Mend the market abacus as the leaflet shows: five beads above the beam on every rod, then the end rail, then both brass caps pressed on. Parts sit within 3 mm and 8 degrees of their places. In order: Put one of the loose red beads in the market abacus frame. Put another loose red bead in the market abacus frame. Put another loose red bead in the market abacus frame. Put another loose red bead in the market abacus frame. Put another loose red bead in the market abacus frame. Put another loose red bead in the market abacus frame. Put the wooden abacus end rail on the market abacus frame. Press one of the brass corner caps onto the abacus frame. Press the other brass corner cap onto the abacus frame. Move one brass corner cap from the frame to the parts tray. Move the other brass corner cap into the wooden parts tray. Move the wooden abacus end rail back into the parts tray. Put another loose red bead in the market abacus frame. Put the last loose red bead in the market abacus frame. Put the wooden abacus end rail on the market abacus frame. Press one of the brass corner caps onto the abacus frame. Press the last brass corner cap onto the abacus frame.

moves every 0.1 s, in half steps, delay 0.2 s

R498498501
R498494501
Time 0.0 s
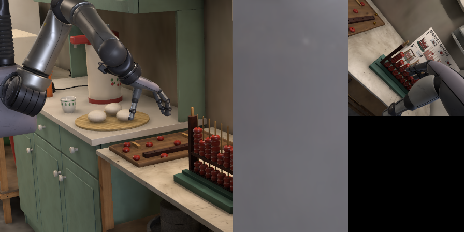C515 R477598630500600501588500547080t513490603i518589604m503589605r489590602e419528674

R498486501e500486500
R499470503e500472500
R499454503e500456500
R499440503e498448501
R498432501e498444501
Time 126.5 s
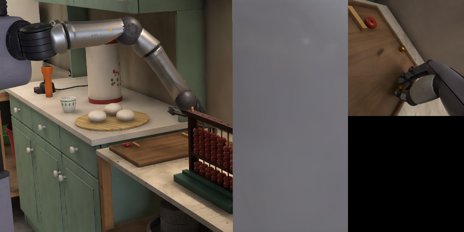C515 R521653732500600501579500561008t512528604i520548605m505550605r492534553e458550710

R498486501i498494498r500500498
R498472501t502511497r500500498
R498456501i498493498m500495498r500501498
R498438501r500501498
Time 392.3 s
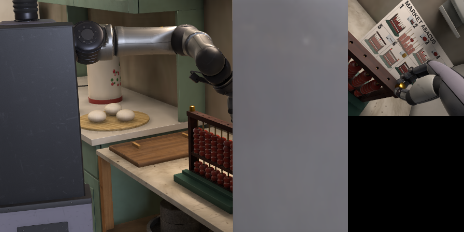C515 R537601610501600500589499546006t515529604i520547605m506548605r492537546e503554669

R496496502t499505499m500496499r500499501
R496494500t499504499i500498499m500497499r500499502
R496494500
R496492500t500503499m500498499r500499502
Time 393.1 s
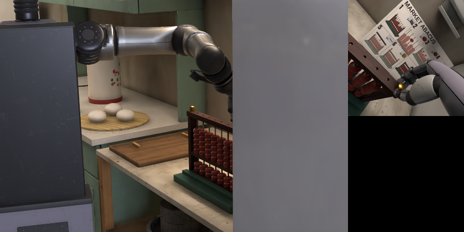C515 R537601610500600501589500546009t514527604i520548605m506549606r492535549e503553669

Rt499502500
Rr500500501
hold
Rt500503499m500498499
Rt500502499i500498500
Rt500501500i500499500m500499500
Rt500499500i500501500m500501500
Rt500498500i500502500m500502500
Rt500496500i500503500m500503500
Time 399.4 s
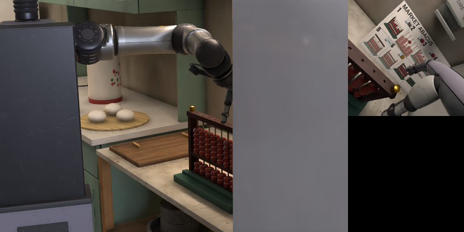C515 R537596611500600500589500546080t513489603i520587605m506589606r492534555e503553669

R489436508
R479432516
R466434525
R454440533
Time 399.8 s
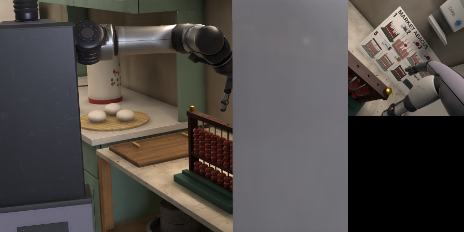C515 R536588611500600500589500546080t513489603i520587605m506589606r492534555e503552669

R444446539
R440454541
R441462538498500501500
R446472535
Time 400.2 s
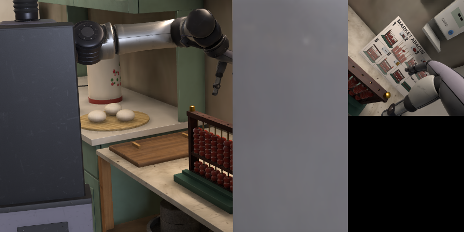C515 R531578615500600500589500546080t513489603i520587605m506589606r492534555e502547673

R457480530
R467486522
hold
R488494507
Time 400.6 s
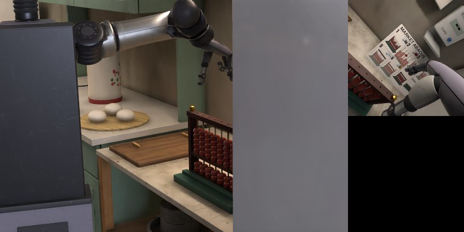C515 R522573620500600499589500546080t513489603i520587605m506589606r492534555e500541680

hold
hold
hold
hold
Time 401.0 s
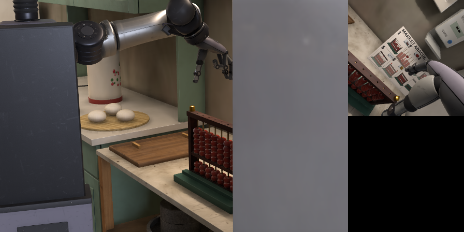C515 R520572622500600500589500546080t513489603i520587605m506589606r492534555e500540681

hold
hold
hold
hold
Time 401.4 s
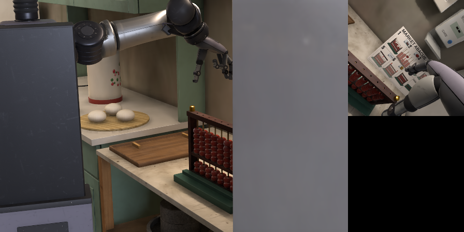C515 R520572622500600500589500546080t513489603i520587605m506589606r492534555e500540681

hold
hold
hold
hold
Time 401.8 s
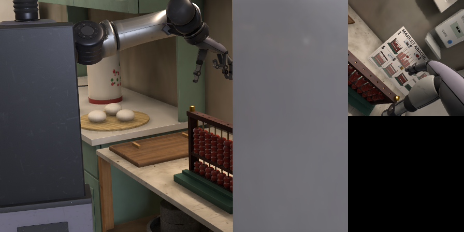C515 R520572622500600500589500546080t513489603i520587605m506589606r492534555e500540681

done
